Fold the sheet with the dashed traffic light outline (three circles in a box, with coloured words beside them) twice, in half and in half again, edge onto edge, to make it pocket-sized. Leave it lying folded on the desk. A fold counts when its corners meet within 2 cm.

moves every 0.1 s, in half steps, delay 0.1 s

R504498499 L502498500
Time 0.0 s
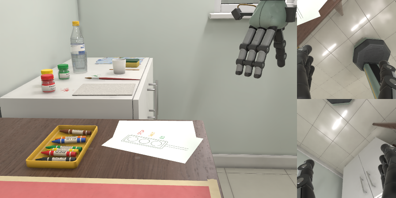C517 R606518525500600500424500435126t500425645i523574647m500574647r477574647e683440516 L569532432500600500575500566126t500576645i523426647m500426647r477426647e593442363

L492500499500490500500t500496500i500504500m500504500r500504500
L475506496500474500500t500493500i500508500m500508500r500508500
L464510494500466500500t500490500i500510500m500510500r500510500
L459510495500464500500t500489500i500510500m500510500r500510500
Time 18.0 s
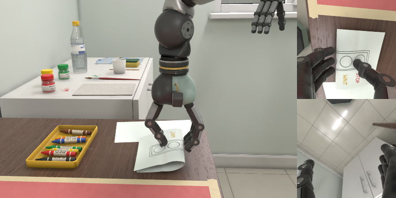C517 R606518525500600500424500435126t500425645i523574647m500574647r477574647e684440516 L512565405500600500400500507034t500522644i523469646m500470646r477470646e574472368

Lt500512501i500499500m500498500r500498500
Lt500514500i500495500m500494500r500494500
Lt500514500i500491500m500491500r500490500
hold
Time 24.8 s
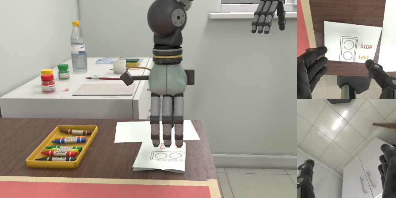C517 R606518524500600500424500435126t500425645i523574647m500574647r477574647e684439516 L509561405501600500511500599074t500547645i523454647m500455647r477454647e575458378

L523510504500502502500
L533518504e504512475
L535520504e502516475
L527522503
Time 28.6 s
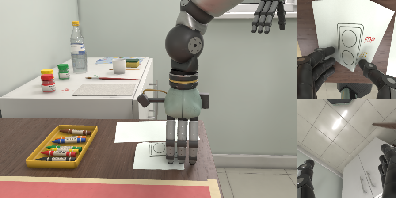C517 R606518525500600500424500435126t500425645i523574647m500574647r477574647e683440516 L517573407499600500513500599056t500540645i523465647m500466647r477465647e575464372

Li500491500m500490500r500487500
Lt500503500r500486499
Lr500485499
Lr500488498
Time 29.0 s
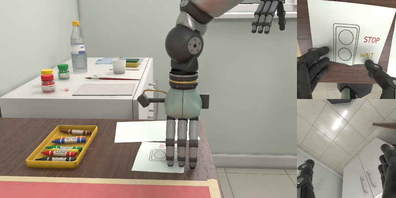C517 R606518525500600500424500435126t500425645i523574647m500574647r477574647e683440516 L517574407499600499513501599070t500546645i523458646m500458646r477451646e575464373

Lr500501500
Lr500507500
Lr500509501
hold
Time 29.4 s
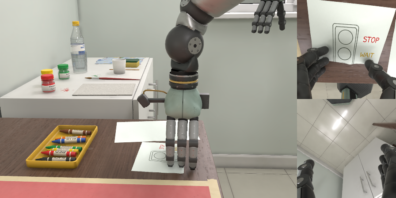C517 R606518525500600500424500435126t500425645i523574647m500574647r477574647e683440516 L517574407499600499513501599070t500546645i523458646m500457646r477453646e575464373

hold
L504496497
L504490497
L500484498
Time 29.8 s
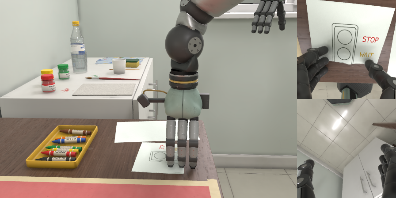C517 R606518524500600500424500435126t500425645i523574647m500574647r477574647e683440516 L517573406499600499513501599072t500546645i523456647m500456647r477455647e575464372

L496484501
L486488502
L478494504
L480498504
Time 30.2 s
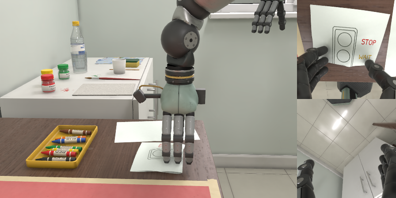C517 R606518525500600500424500435126t500425645i523574647m500574647r477574647e684439516 L513571407499600499513501599072t500546645i523456647m500456647r477455647e574463375

L490498502
hold
hold
L494494503
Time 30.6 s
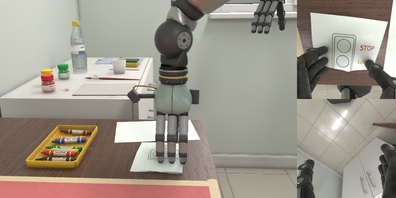C517 R606518524500600500424500435126t500425645i523574647m500574647r477574647e684439516 L512571407499600499513501599072t500546645i523456647m500456647r477455647e574463377

L487492504
L491492504
hold
L502496500500500502500
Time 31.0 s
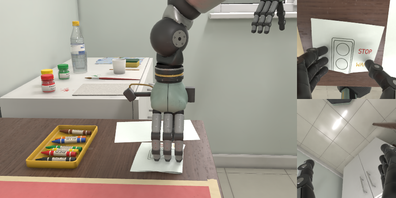C517 R606518525500600500424500435126t500425645i523574647m500574647r477574647e684440516 L510570408499600499513501599072t500546645i523456647m500456647r477455647e573463379

hold
hold
L501500496
L501504494500502500500
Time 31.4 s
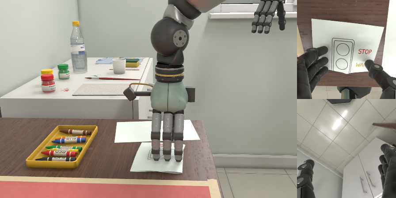C517 R606518525500600500424500435126t500425645i523574647m500574647r477574647e684439516 L509570408499600499513501599072t500546645i523456647m500456647r477455647e573463379

L501506492500504498500
L501504492500504498500
L501504492500504500500
L503504493500504500500
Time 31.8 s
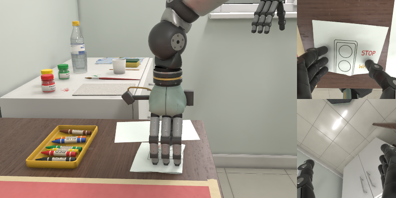C517 R606518525500600500424500435126t500425645i523574647m500574647r477574647e684439516 L509572406500600499516501599072t500546645i523456647m500456647r477455647e573464379

L503502495
hold
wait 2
L504498499
L504502497
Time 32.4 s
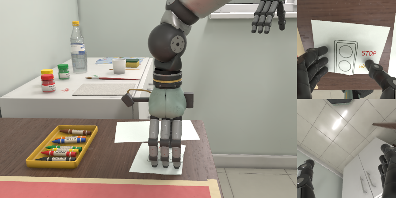C517 R606518525500600500424500435126t500425645i523574647m500574647r477574647e684439516 L509573406500600499517501599072t500546645i523456647m500456647r477455647e572464379

L502504498
L502504500
hold
L502504500
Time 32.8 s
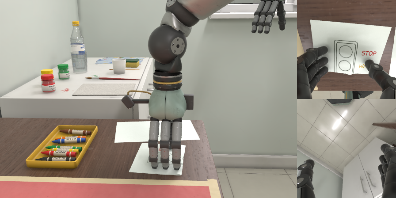C517 R606518525500600500424500435126t500425645i523574647m500574647r477574647e684439516 L509574406500600499517501599072t500546645i523456647m500456647r477455647e572465379

hold
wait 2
Lt500483500i500513500m500513500r500513500
hold
Lt500485500i500512500m500513500r500513500
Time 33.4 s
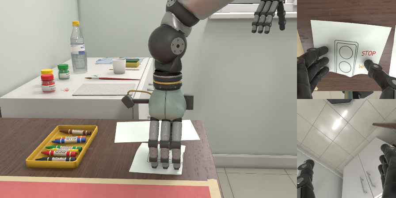C517 R606518525500600500424500435126t500425645i523574647m500574647r477574647e683440516 L509573406500600499517501599057t500538645i523463647m500463647r477463647e572465380

L504504497i500510500m500509500r500509500
hold
hold
hold
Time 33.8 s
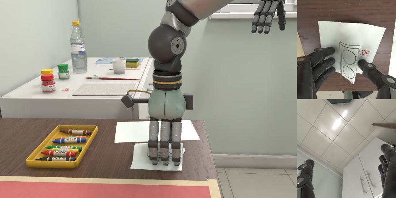C517 R606518525500600500424500435126t500425645i523574647m500574647r477574647e683440516 L509573406500600499517501599042t500531645i523471647m500471647r477472647e572465379

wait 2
L506502499t500497500i500504500m500504500r500504500
L506500499t500495500i500505500m500505500r500505500
L504496497t500495500i500505500m500505500r500505500
L504492497t500495500i500505500m500505500r500505500
L504488499t500495500i500505500m500505500r500505500
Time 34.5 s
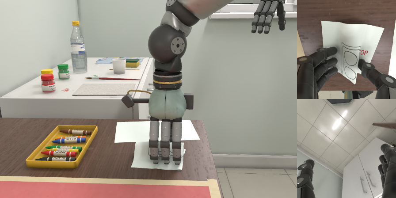C517 R606518525500600500424500435126t500425645i523574647m500574647r477574647e683440516 L509573405500600499517501599034t500528645i523475647m500476647r477477647e572465379

L504486501t500495500i500505500m500505500r500505500
L502484500t500495500i500505500m500505500r500505500
L502482500t500495500i500505500m500505500r500505500
L502478502t500495500i500505500m500505500r500505500
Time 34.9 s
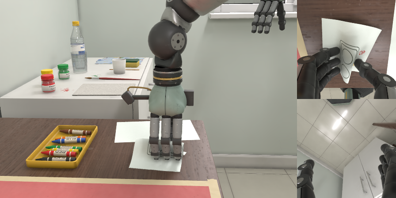C517 R606518525500600500424500435126t500425645i523574647m500574647r477574647e684439516 L509570405500600499517501599024t500523645i523480647m500481647r477482647e573463379

L504476501t500495500i500506500m500506500r500506500
L504476499t500495500i500506500m500506500r500506500
L502476498t500495500i500506500m500506500
L502478500t500495500i500505500
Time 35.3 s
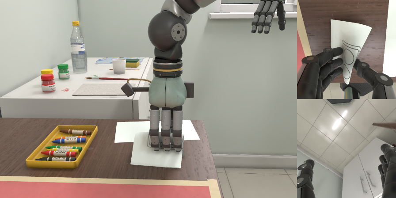C517 R606518525500600500424500435126t500425645i523574647m500574647r477574647e684439516 L509566406500600499517501599013t500518645i523486647m500488647r477488647e574460379

L502480500t500495500
L502486500t500496499i500503499m500503499r500503499
L504490501t500488495i500507497m500508497r500508497
L504494499t500483492i500510496m500510496r500511496
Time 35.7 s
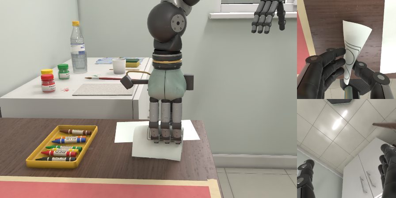C517 R606518525500600500424500435126t500425645i523574647m500574647r477574647e684440516 L509563406500600499517501599004t500513645i523490647m500491647r477491647e575459379

Lt500488494i500507497m500507497r500507497
Lt500493497i500503499m500506498r500503499
Lt500496499i500500501m500505499r500500501
L502496502502500500500t500498499i500498501m500504499r500498501
